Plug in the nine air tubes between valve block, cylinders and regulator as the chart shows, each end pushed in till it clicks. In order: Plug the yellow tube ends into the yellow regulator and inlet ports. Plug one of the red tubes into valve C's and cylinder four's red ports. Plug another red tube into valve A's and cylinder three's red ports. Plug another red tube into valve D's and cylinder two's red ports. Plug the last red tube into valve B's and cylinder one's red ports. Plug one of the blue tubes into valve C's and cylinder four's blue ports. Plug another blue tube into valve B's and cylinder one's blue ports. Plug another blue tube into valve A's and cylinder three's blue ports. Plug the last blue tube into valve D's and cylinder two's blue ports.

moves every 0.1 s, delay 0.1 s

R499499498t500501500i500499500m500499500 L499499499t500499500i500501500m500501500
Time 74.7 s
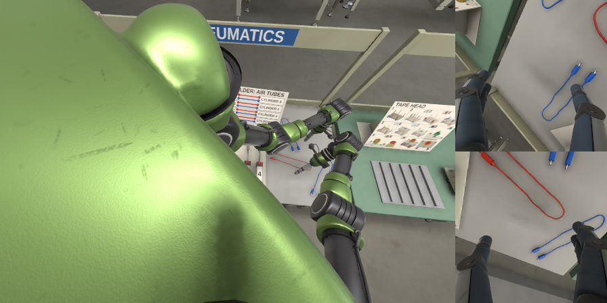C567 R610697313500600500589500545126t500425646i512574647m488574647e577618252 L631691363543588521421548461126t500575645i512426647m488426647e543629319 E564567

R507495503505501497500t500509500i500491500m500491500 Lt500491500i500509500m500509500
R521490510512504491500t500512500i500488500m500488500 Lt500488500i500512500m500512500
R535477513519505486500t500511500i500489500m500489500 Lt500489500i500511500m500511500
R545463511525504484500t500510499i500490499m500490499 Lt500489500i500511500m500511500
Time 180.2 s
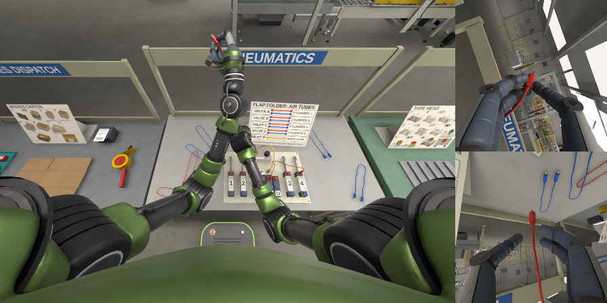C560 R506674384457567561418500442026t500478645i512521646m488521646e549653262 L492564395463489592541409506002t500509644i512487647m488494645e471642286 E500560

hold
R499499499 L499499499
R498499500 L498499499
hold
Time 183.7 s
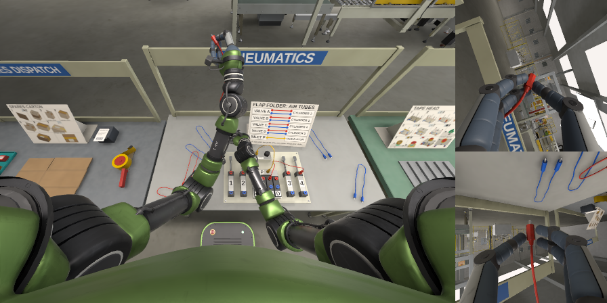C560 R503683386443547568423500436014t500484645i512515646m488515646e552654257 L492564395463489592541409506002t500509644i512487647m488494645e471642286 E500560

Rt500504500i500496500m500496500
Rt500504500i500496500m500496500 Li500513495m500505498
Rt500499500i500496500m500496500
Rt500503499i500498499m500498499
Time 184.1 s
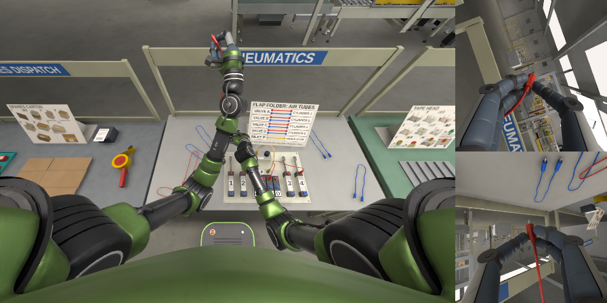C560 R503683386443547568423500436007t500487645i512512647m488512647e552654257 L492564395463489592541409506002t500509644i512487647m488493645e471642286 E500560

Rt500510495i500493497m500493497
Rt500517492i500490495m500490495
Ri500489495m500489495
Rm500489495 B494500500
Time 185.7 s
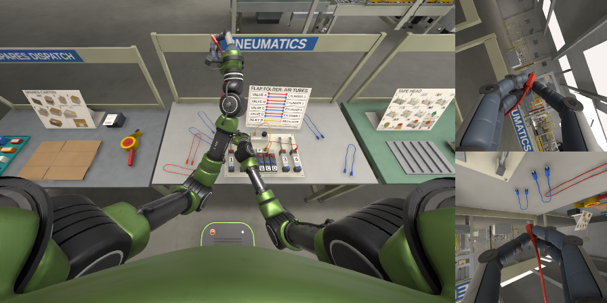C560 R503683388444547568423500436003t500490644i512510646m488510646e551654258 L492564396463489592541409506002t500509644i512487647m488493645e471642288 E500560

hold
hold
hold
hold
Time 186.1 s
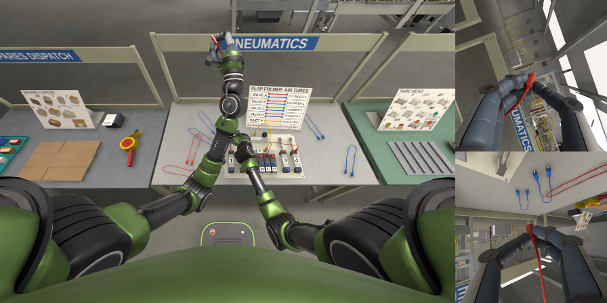C560 R503683386444547568423500436003t500490644i512510646m488510646e552654256 L492564395463489592541409506002t500509644i512487647m488493645e471642286 E500560

hold
hold
hold
hold
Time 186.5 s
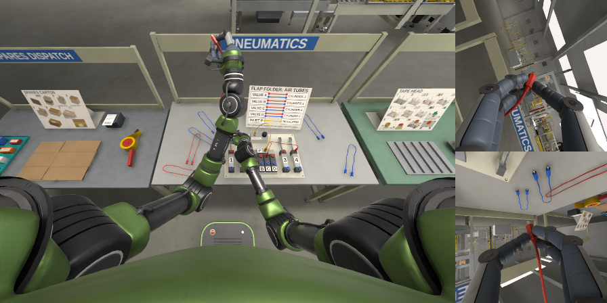C560 R503683387443547567423500436003t500490644i512510646m488510646e552654257 L492564395463490592541409506002t500509644i512487647m488493645e471642286 E500560

hold
R514497498498505498500 L504514495495505488500
R530495500495510495500 L509530494489510476500
R547493502491515493500 L514543494484513467500
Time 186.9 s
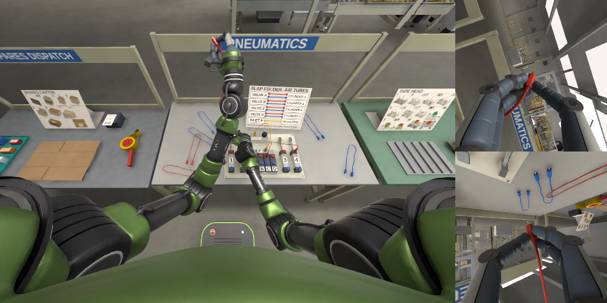C560 R505683387446549568421500438003t500490644i512510646m488510646e552654257 L493567395465495594535407508002t500509644i512487647m488493645e471642286 E500560

R556492503488517492500 L515546493481513465500i500514494m500506498
R561491503486519492500 L516548493479512464500t500489495i500515493m500507497
R563491503485520492500 L516550493478511465500t500488495i500517493m500509497
R563491502483521493500 L515551494476510465500t500487494i500516493m500510495
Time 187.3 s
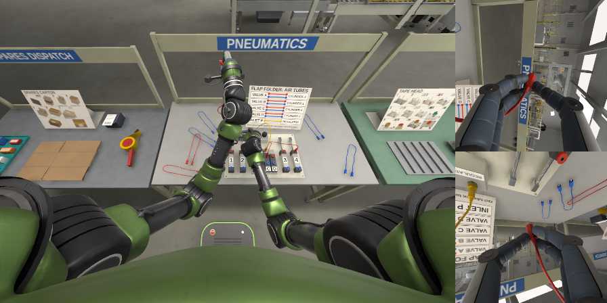C560 R525681388465563570411500455003t500490644i512510646m488510646e552654258 L499584393485527595496404527001t500509643i512487647m488493646e471644283 E500560

R563491503482521494500 L515551494474508466500
R563491503481522496500 L515552494472507468500
R564491504479522497500 L516552494470505469500
R564491505477522499500 L517553494468504471500
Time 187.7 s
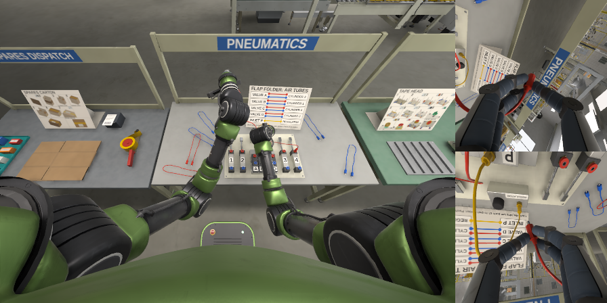C560 R548679389486578561402499479003t500490644i512510646m488510646e552653266 L505603391511556582464425556001t500509643i512487647m488495645e470644282 E500560

R564491505475522500500 L517553494467502473500
R562491505474521502500 L516553495465501476500
R560491505473520503500 L516552495463500478500
R557491504473518504500 L515550496461499481500
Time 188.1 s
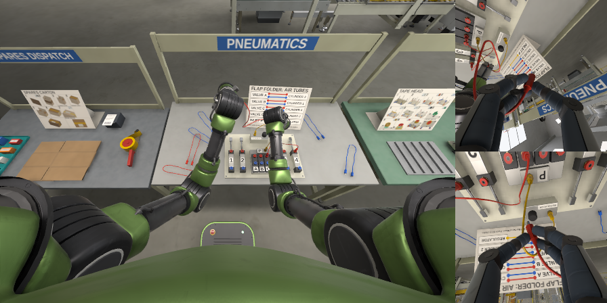C560 R570676390498593537400496506003t500490644i512510646m488510646e554647284 L512623389535576554448468579001t500509643i512487647m488495645e469643286 E500560

R556492504475516504500 L515548496460498484500
R558493502484513503500 L514545496459497487500
R561495500493510501500 L514543496458497490500
R560503494498507500500 L513539496458497493500
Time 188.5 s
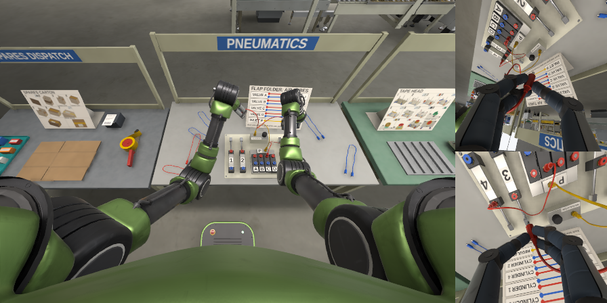C560 R591675391498599512403495525003t500490644i512510646m488510646e562635303 L518641387550585515444518581000t500508643i512487647m488495645e469637295 E500560

R552513488499505500500 L514537494460497496500
R523527481499500500500 L518545491471497497500
R492537477499495500500 L523556486484497498500
R473543475500492500500 L529565480496498499500
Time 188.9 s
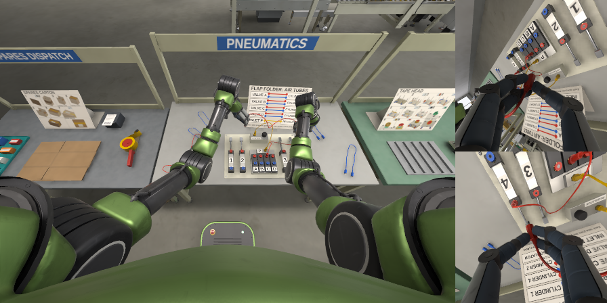C560 R605681387498599510405495529003t500490644i512510646m488510646e569633304 L524656384555581480444554563000t500508643i512487647m488495645e470627307 E500560

R471541477503491500500 L533568476501499499500
R479533481513493500500 L536568474503500499500
R488523486524495501500 L536568473504500500500
R494518488531498504500 L530563476512500502500
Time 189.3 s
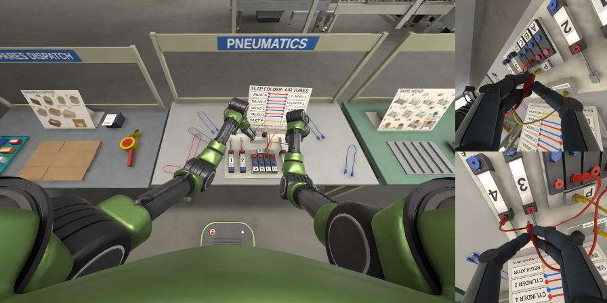C560 R597694380497598517402493520003t500490644i512510646m488510646e565642292 L536680377556580480444555561000t500508643i512487647m488495645e474631301 E500560

R497517489533499506500 L522555479521499503500
R498517489531501507500 L513543484527499504500
R498515490528502508500 L506530488526500504500
R499510493520502506500 L502517493519501503500
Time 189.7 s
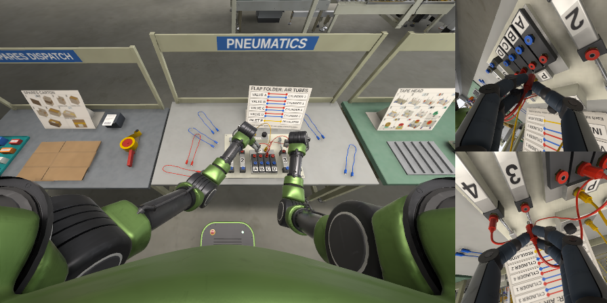C560 R596700378490585552403480514003t500490644i512510645m488510646e562652270 L543699371553585499441538572000t500508643i512487647m488495645e475639289 E500560

R500506496512502504500 L500509497511501501500t500490495i500514494m500506497
L500503500505500500500t500492497i500512495m500504498
L499501500
hold
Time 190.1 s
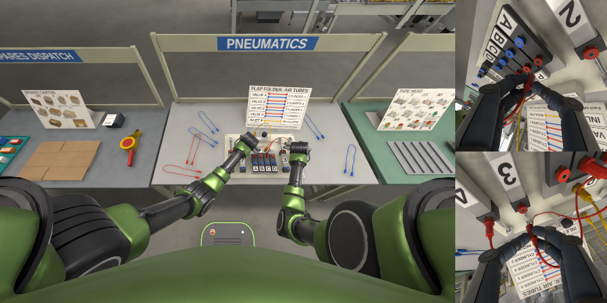C560 R596703378487576564404473512003t500490644i512510645m488510646e561654261 L544703370551585510441527576001t500509643i512487647m488495645e474643283 E500560

L499499498
hold
hold
hold
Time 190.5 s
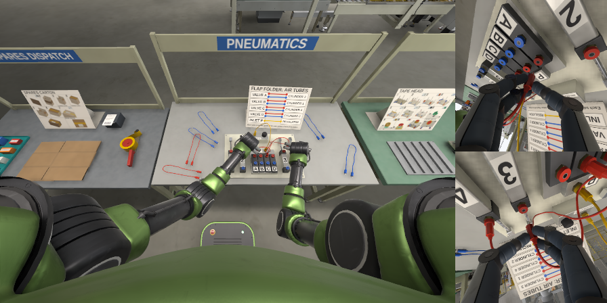C560 R596703377487576564404473512003t500490644i512510645m488510646e560654261 L544703370551585510441526576001t500509644i512487647m488495645e473643282 E500560

R498499499
hold
hold
hold
R498507499502500498500 L499507499499500504500
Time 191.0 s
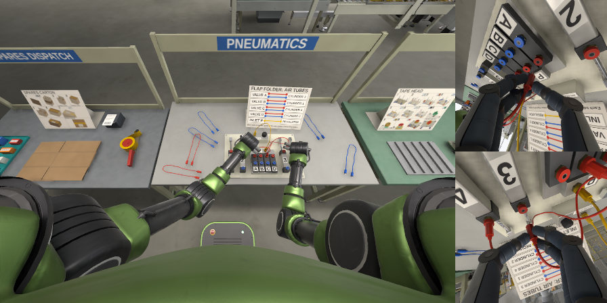C560 R596703377487576564404473512003t500490644i512510645m488510646e560654261 L544703370551585510441526576001t500509644i512487647m488495645e473643282 E500560

R497514499503500496500 L499514499498500506500
R497518499 L499517500498500506500
R498514500 L499514500
R499510500501500499500 L498510500
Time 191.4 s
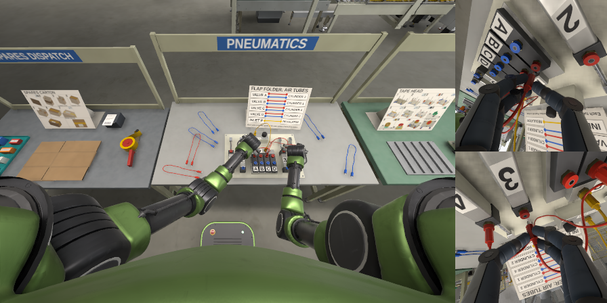C560 R595707377490575566404476512003t500490644i512510645m488510646e560654260 L544707370546588508440525576001t500509644i512487647m488495645e476641284 E500560

R499507499 L499507499
R499506499 L499506499
R500506499 L499506500
R500507499 L499507500
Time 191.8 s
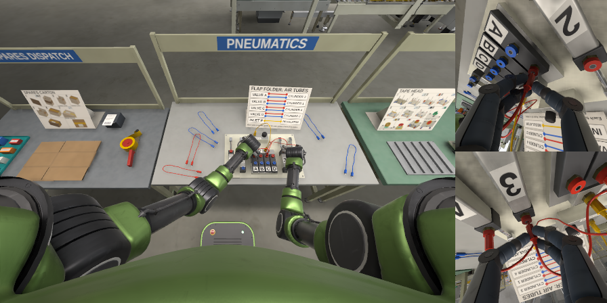C560 R596710378490574566403477512002t500490644i512510645m488510646e560654260 L544710370546588508440524576001t500509644i512486647m488495645e476641285 E500560

R500509499 L499509500t500490496i500514495m500505498
R500510500 L500510500t500489495i500516494m500507498
R500511500 L499512500t500488494i500517493m500508497
R500513500 L499513500
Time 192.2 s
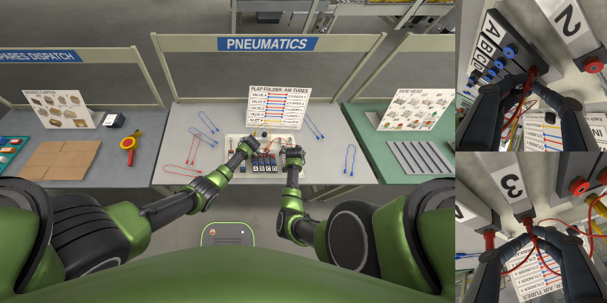C560 R596712379490573567403477511002t500491644i512510645m488510646e561654262 L545712372546588509440524576000t500507643i512486647m488495645e478640287 E500560

R500514500 L499513500i500518493m500508496
L500511500i500519492
R499510500
Lt500490496i500518493
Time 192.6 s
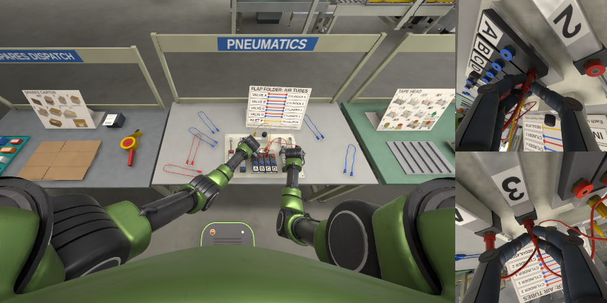C560 R597713380490573567403477511002t500491643i512511645m488511645e561654263 L545713372546588508440524576000t500506642i512485647m488496645e478639289 E500560

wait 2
R499508500t500510495i500490497m500490496 L500507499t500495498i500510497m500504498
R499506500t500501499i500498499m500498499 L500505499t500500499i500501500m500501500
R499505500t500490502i500507501m500507501 L499504499t500502500i500499500m500499500
R500503498t500487502i500510501m500510501 L498502499t500503500i500498500m500497500
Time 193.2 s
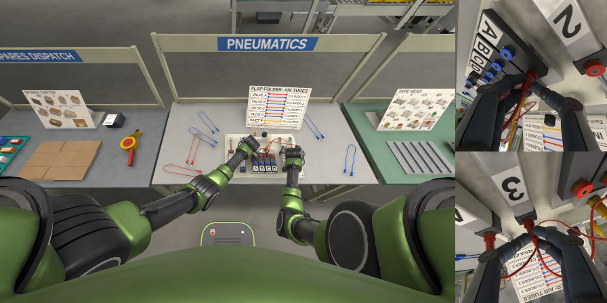C560 R596713379490573567403476511004t500490643i512511645m488511645e561654263 L545713372546588508440524576000t500507642i512484647m488495645e478639288 E500560

R501496490t500486502i500511502m500512502 L493493498t500504501i500497500m500496500
R502482480t500492501m500509501 L487481496t500509501i500494499m500487500
R503467465502500499500t500498500i500503500m500503500 L479466494502500499500t500510502i500494499m500485501
R504456455503501498500 L470458492504499498500t500509502i500496498m500484501
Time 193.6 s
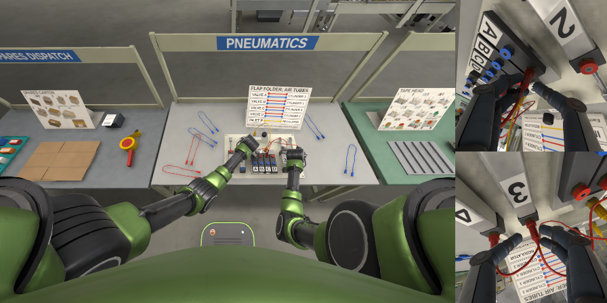C560 R596711373490574566404476512028t500477645i512521647m488522647e559654257 L541710370546589508439524576013t500513643i512478647m488488645e475641284 E500560

R504445453507501497500m500498500 L458458491507496497500t500506502i500500499m500488501
R499439459510500496500 L445465491508493498500t500504502i500502500
R477446472510494496500m500499500 L435479492507491500500
R452458485508488496500 L428491494504489503500i500502500m500501500
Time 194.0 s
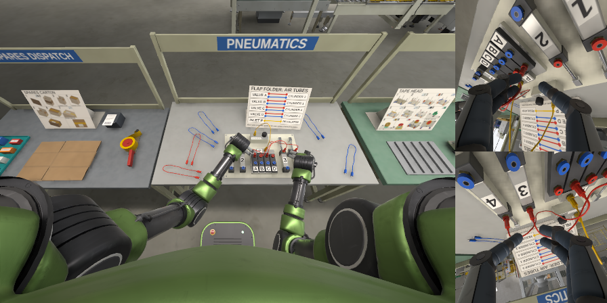C560 R598692360493569572403479510027t500478645i512521646m488521647e554655243 L527697369547586518436520574029t500521645i512477646m488473647e465648275 E500560

R432473493505482497500 L426502495501487506500t500501500m500504500
R424483496503479498500 L426508496498486508500i500501500m500505500
R420491496501476499500 L426512496496485510500m500505500
R419495496500475500500 L427513496495485511500
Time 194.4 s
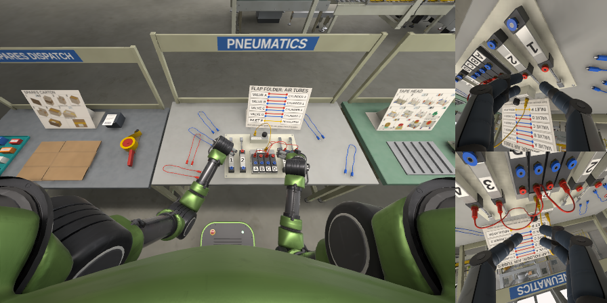C560 R575682357480565573402483489027t500478645i512522646m488521647e553654231 L501697367538589525424514563028t500522646i512478646m488476646e456653265 E500560

R419498496499475500500 L427514495494484511500
R419500497499475500500 L427514495493484511500
R419503498499475499500 L427514496492483511500
R418505499499475499500 L427514496491483510500
